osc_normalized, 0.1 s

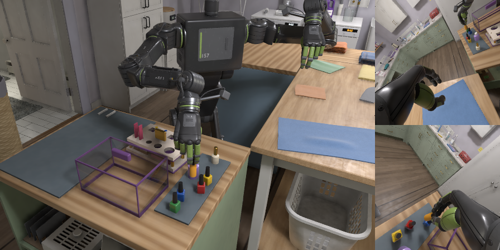R 666 -265 161, 0 0 -100, 95 -31 0, 5, tips 15 35 124, 24 55 125, 6 55 125, -10 43 56, -22 42 51. L 400 250 324, 1 0 -100, -91 42 -1, 32, tips 15 -23 124, 24 -70 125, 7 -70 125, -10 -41 66, -21 -39 60. Base. Camera 1366 -479 698, -83 23 -50, 26 96 1

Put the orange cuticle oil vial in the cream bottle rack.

[-0.107, 0.017, 0.007, 0.000, 0.000, 0.000, 1.00, 0.000, 0.000, 0.000, 0.000, 0.000, 0.000, 0.000, 0.000, 0.000, 0.000, 0.000, 0.000, 0.000, 0.000, 0.000, 0.000, 0.000, 0.000, 0.000, 0.000, 0.000, 0.33, 0.000, 0.000, 0.000, 0.000, 0.000, 0.000, 0.000, 0.000, 0.000, 0.000, 0.000, 0.000, 0.000, 0.000, 0.000, 0.000, 0.000, 0.000]
